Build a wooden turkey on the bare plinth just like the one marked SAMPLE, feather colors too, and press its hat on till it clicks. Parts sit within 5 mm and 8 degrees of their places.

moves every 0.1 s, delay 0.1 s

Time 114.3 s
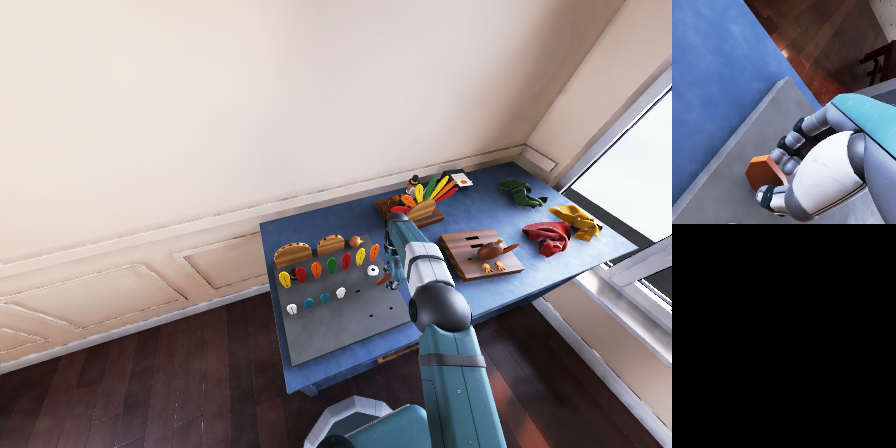C550 R548694349477597512528519406022t515528625i521565626m504566625e546602287 E570550

hold
Rt500505500i500494500m500495500
Rt500505500i500494500m500495500
R500500499t500505500i500494500m500495500
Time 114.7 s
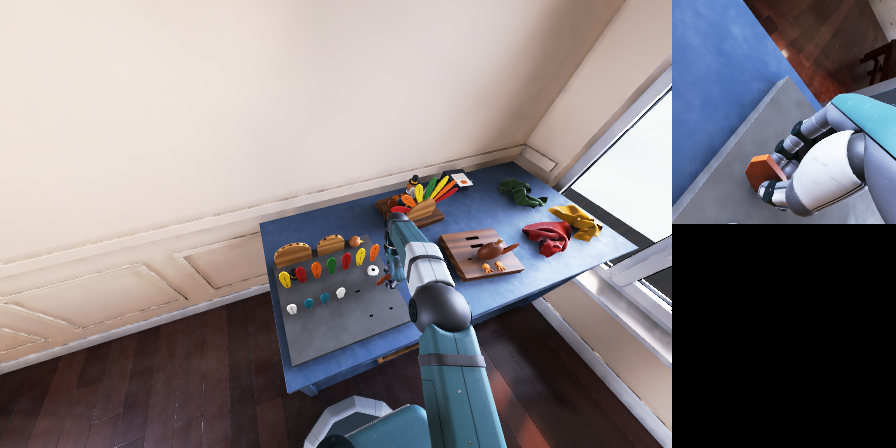C550 R548694349477597512528519406010t515534625i521558626m504560625e546603287 E570550

Rt500505500i500493500m500495500
Rt500505500i500494499m500495500
Rt500500499i500498499m500495500
R500499500t500503499i499498499m500497500
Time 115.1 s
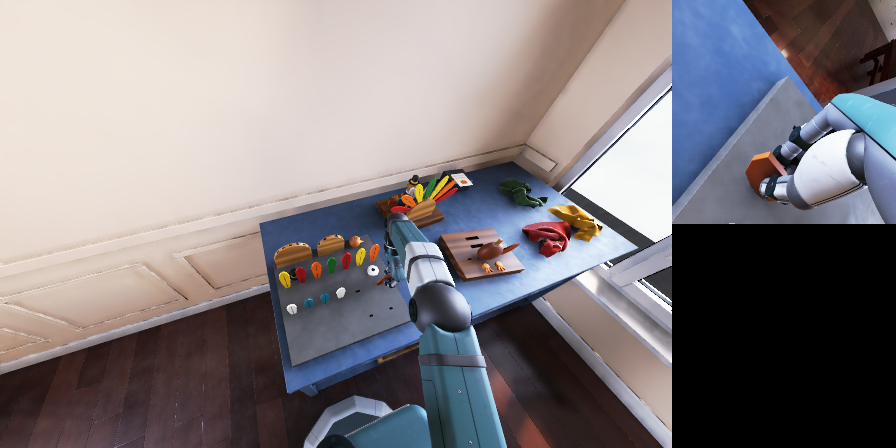C550 R548694349477597512528519406004t515536625i522554626m504555626e546602287 E570550

R501493500t500508498i499494498m500500499
R502486501t501512497i499492498m501500499
R503482501501499501500t501514496i499490497m501498498
R503481501502496502500m500496498
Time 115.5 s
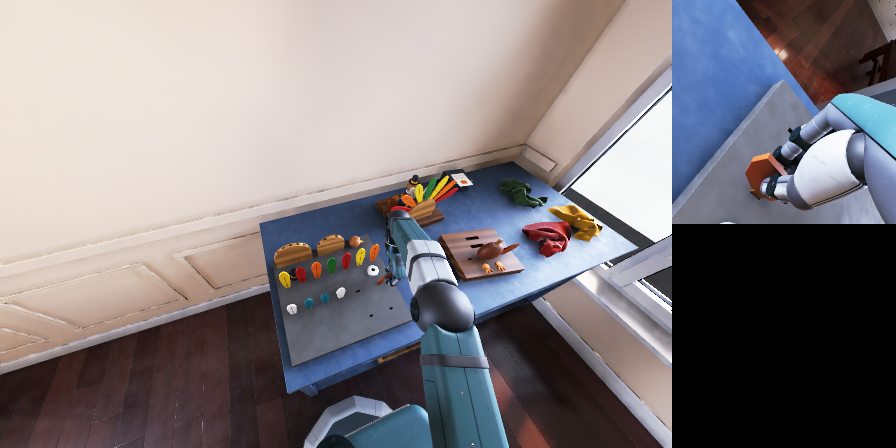C550 R549689349476596513529519406002t515537625i521553626m504556626e546599286 E570550

R501480500507487507500
R500481498511476511500
R498483495513471512500
R496486495514469510500
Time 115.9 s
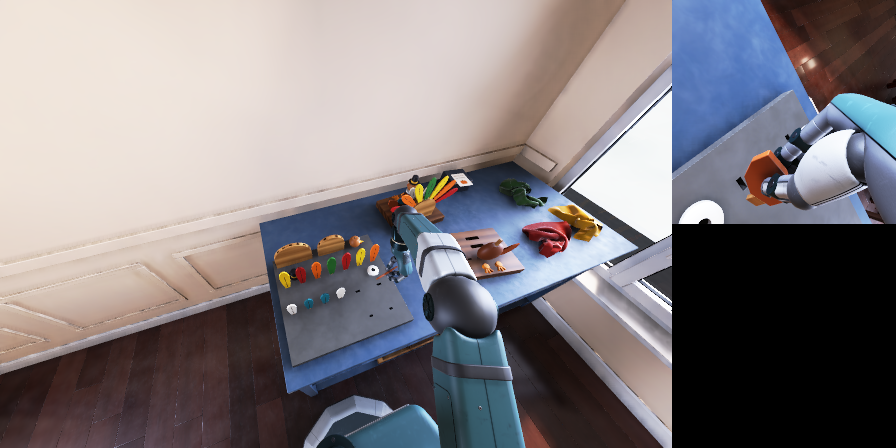C550 R548681349457589516555540426002t514537625i521553626m503555625e547583281 E570550

R494489497514469509500
R493490498513468507500
R492491498513468505500
R492491498513467504500
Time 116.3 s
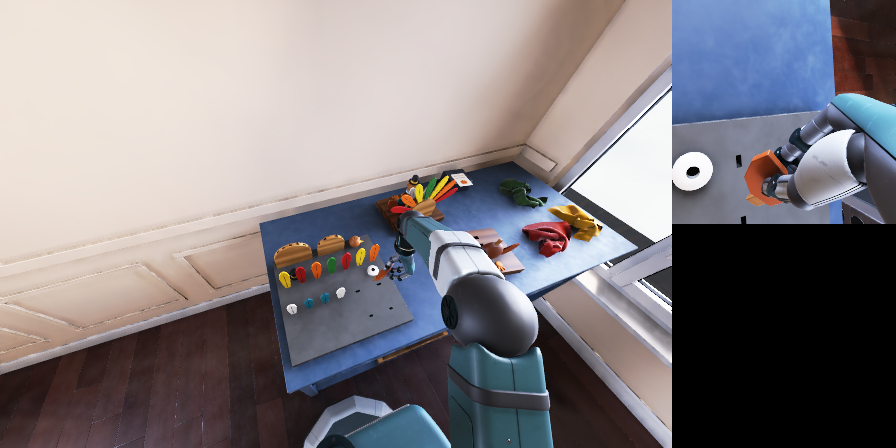C550 R545677348443582510574556462002t514537625i521553626m503555625e547571275 E570550

R492491498513466502500
R492491498513466501500
R491490497513467499500
R490489497513467498500
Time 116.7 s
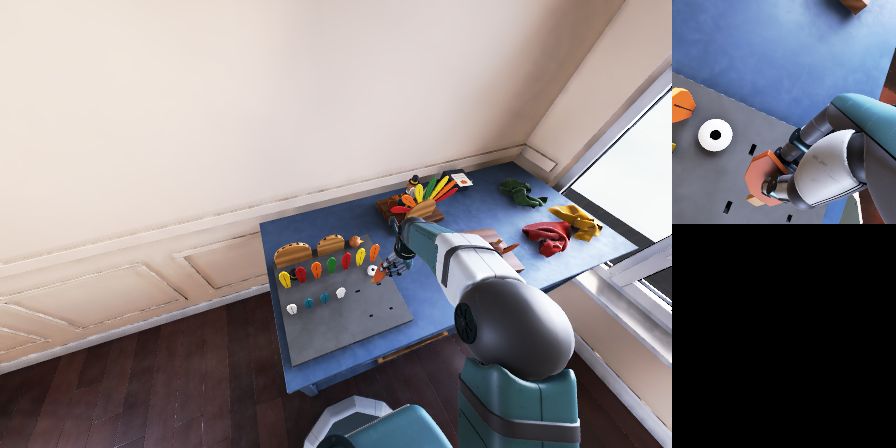C550 R541673346441580495579559514002t514537625i521553626m503555625e546563269 E570550

R489488497513466496500
R489488496513465495500
R487487496512466493500
R486486496511468493500
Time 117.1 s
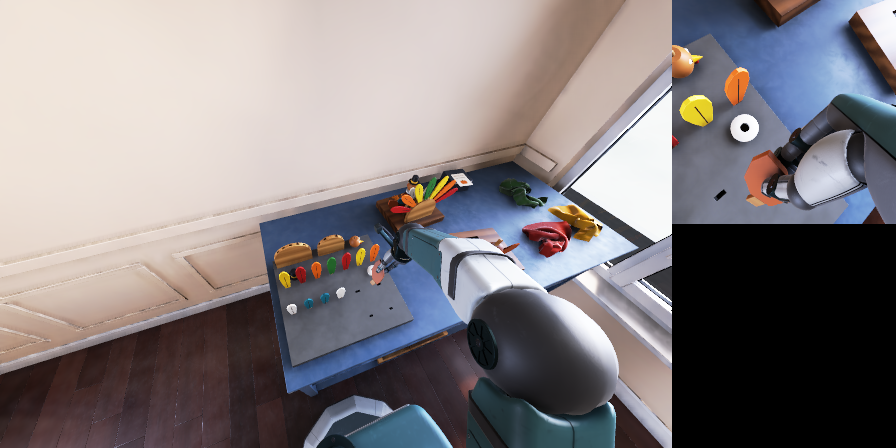C550 R536668344453587483563546562002t514537625i521553626m503555625e544556263 E570550

R491491497507480495500
hold
R499499500
hold
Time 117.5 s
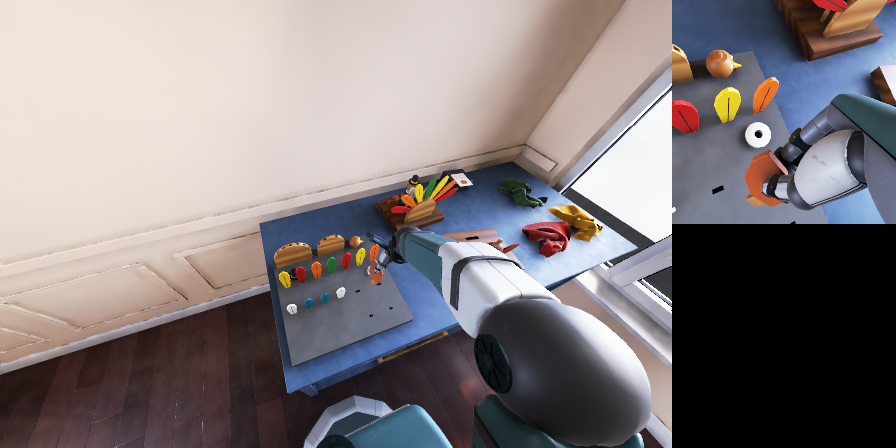C550 R535666344460590481553539575002t514537625i521553626m503555625e543553260 E570550

hold
hold
hold
R499500500
hold
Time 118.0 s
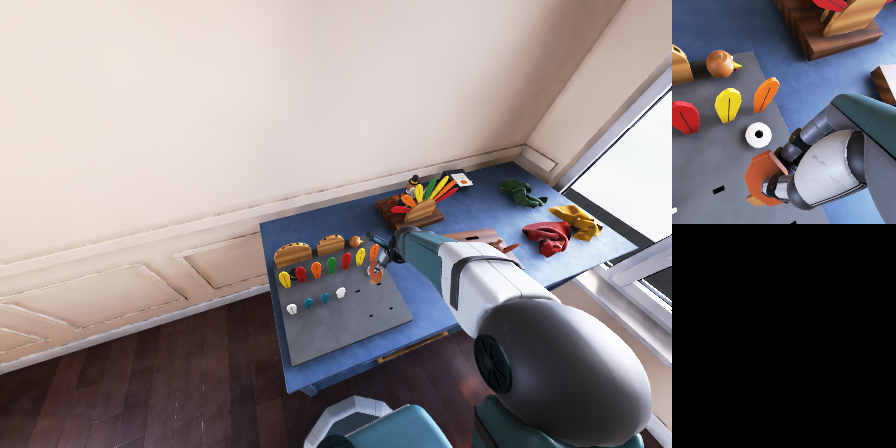C550 R534666344460590481553540575002t514537625i521553626m503555625e543553260 E570550

hold
hold
B502500500
B509500500
B518500500
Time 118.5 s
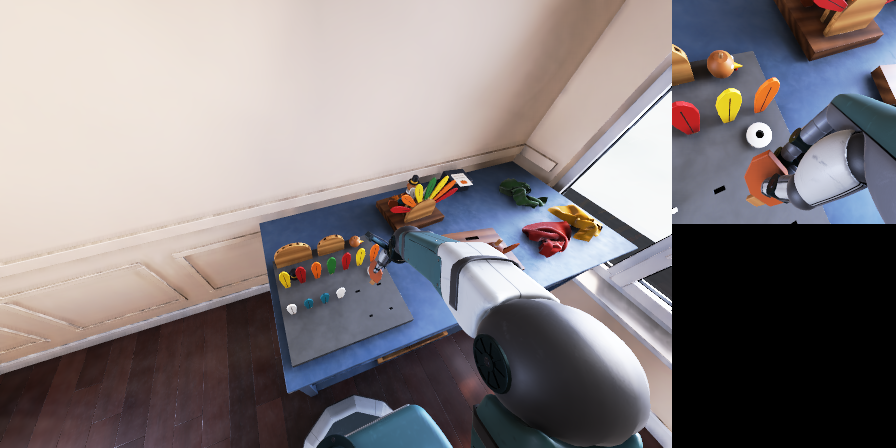C550 R534666344460590481553540575002t514537625i521553626m503555625e544553261 E570550

R502500500 B528500499
B537500499
B546500499
B553500498
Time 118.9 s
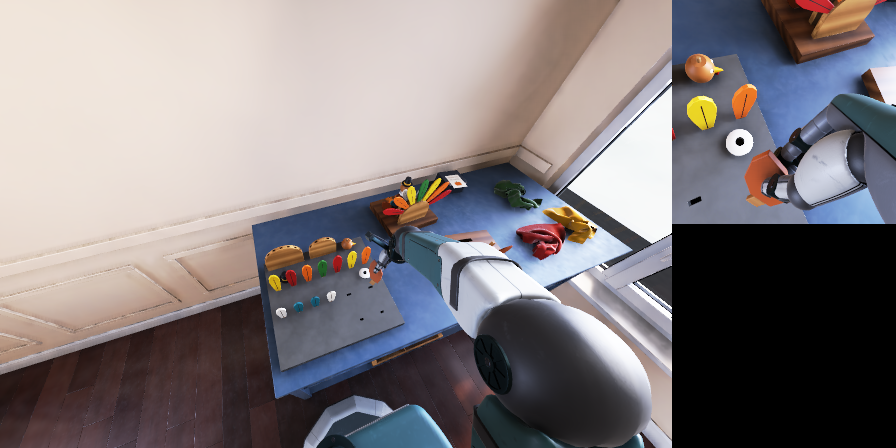C550 R534666344460590481553540575002t514537625i521553626m503555625e546553261 E570550

B559500498
B563500498
B567500498
B569500497
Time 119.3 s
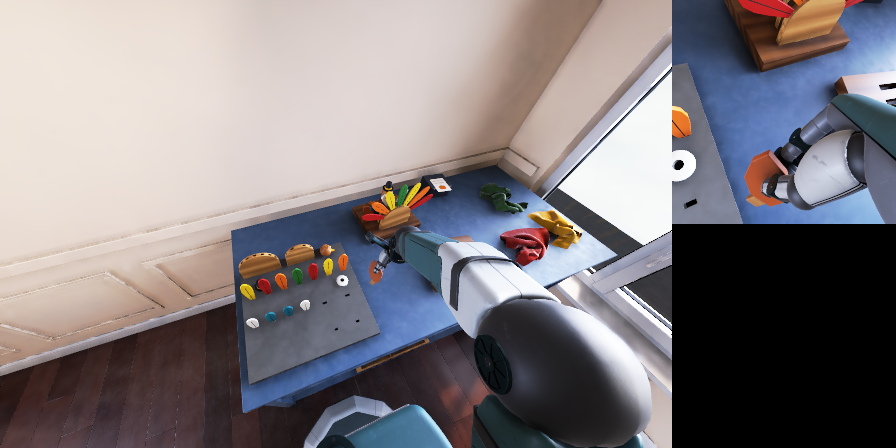C550 R534666344460590481553540575002t514537625i521553626m503555625e543553260 E570550

B569500497
B568500498
B566500498
Rt503512496 B562500498
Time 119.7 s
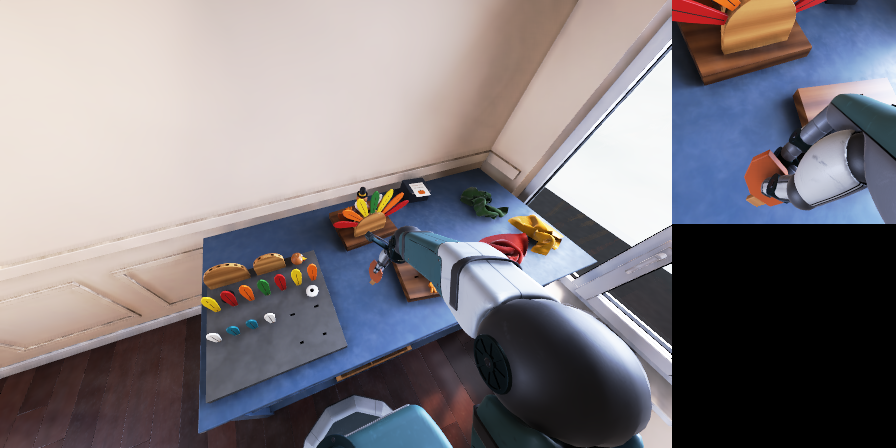C550 R534666344460590481553540575002t514537625i521553626m503555625e546553261 E570550

B556500498
B550500498
B543500499
B534500499
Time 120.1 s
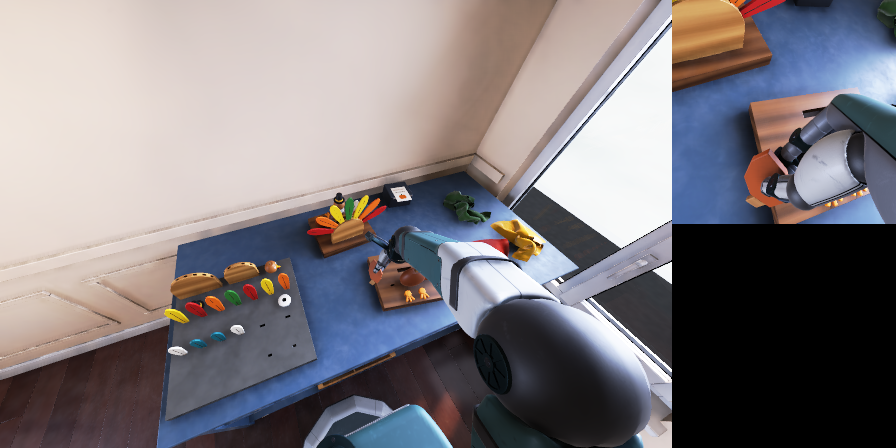C550 R534666344460590481553540575002t515538625i521553626m503555625e544553261 E570550

B525500499
B515500500
hold
hold
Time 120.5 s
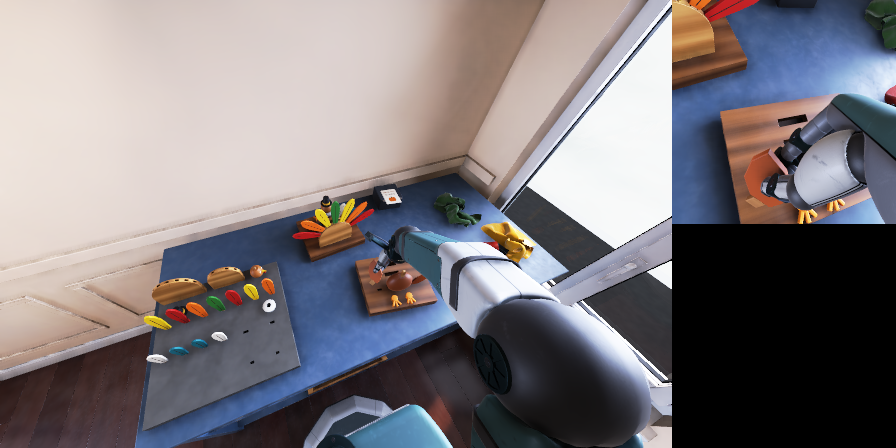C550 R534666344460590481553540575002t515538625i521553626m503555625e542553260 E570550

R499501499501498499500 B500500500
R501510498506488496500
R502520497511478492500
R501522496513473489500
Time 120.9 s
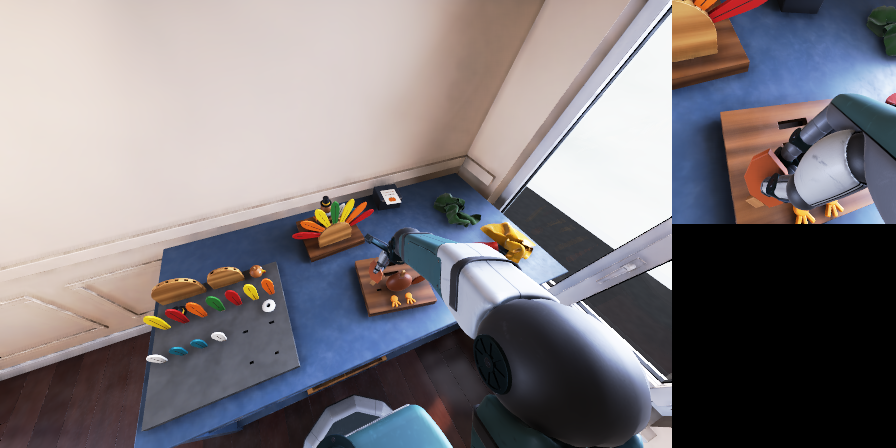C550 R534669343466592482545533583002t515537625i521553626m504555625e542554260 E570550

R501519496514472487500
R501519495515473486500
R500521495514475485500
R499525497511480487500
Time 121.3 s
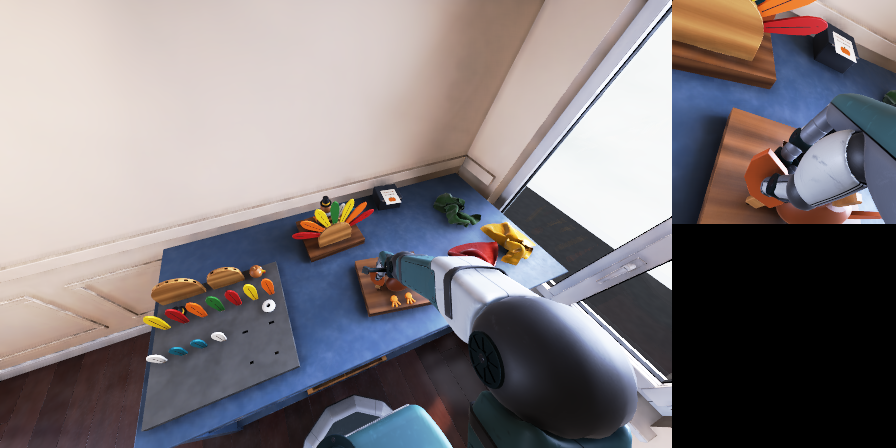C550 R536678342491599493511508599002t515537625i521553626m504555625e542555262 E570550

R498526499508486491500
R499518499504493495500
hold
hold
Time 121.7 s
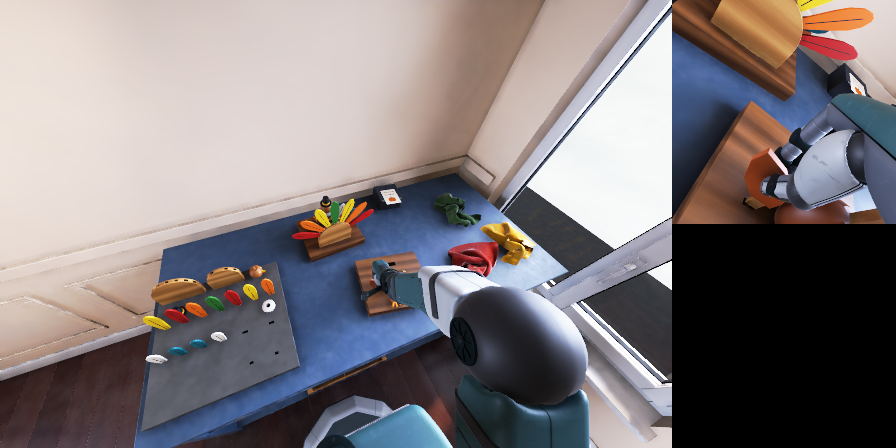C550 R536687342503600502493498600002t515537625i521553626m504555625e541559266 E570550

R500499500500500500500
hold
R499501500501500500500
R499502499502500500500
R500503499
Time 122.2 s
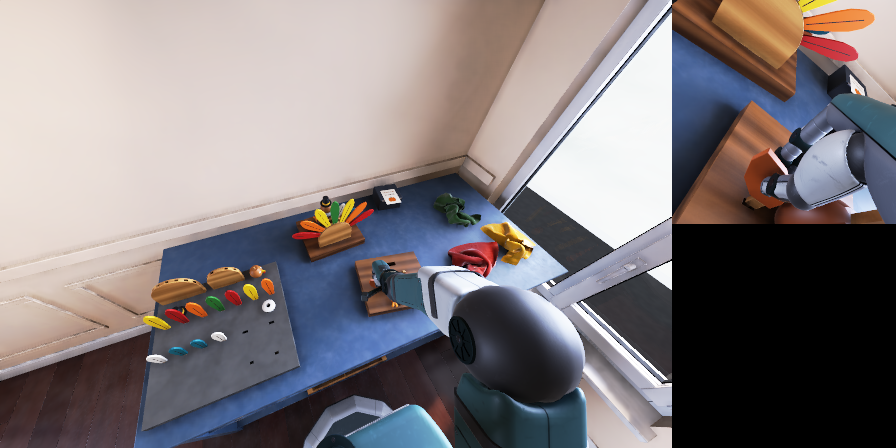C550 R536687342503600503493497600002t515537625i521553626m504555625e541560266 E570550

R500503499t501511496
R500504499
R501505499
R501505499
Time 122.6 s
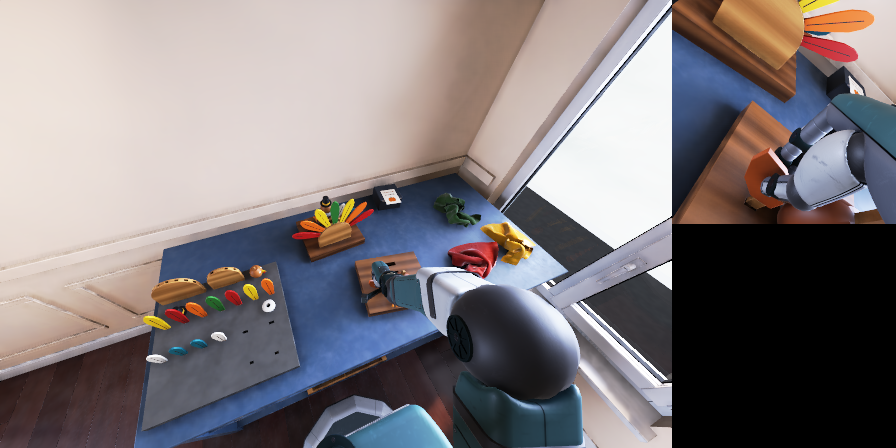C550 R536688342503600504493496600001t515537624i521553626m504555625e541560267 E570550

hold
hold
R500500499
R500496500
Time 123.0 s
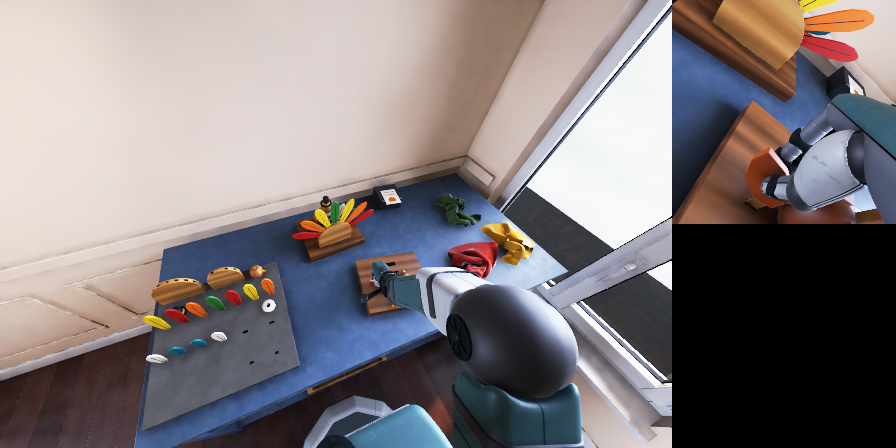C550 R536688342503600504493496600001t515537624i521553626m504555625e541560267 E570550

R500496500
hold
hold
hold
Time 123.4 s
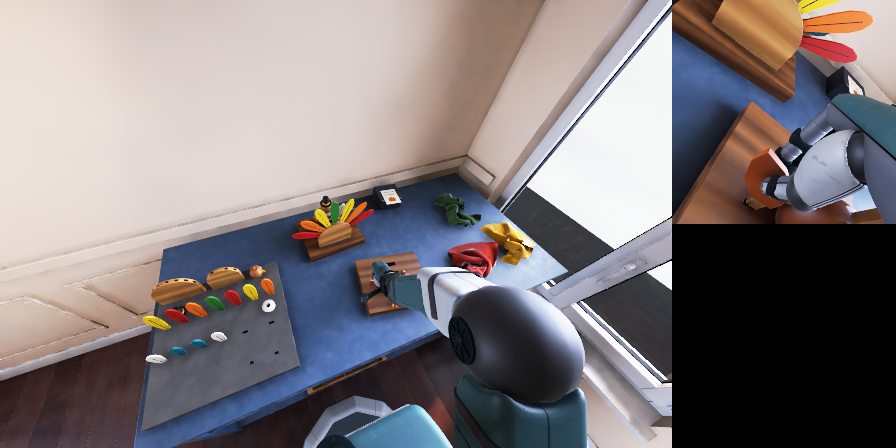C550 R536687341503600504493496600002t515537624i521553626m504555625e541559266 E570550

R500501500501500500500
hold
R500503499501500500500
R500504499
R501504500
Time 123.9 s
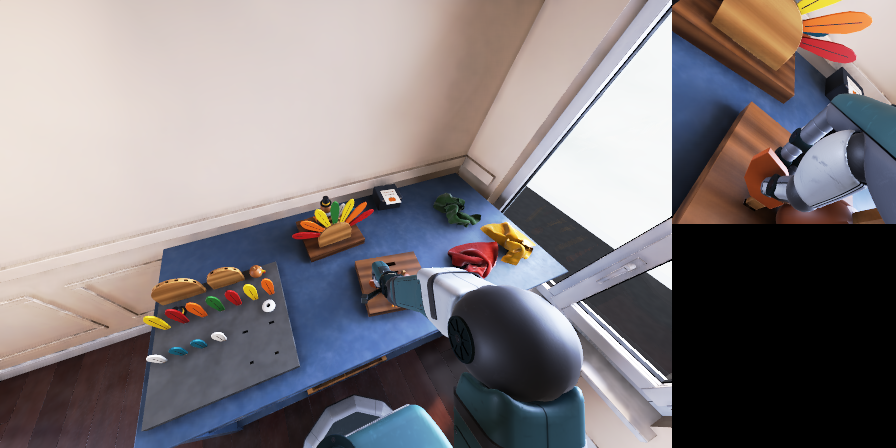C550 R536688341503600505493495600002t515537624i521553626m504555625e541560267 E570550

R501504500
hold
R500501500
hold
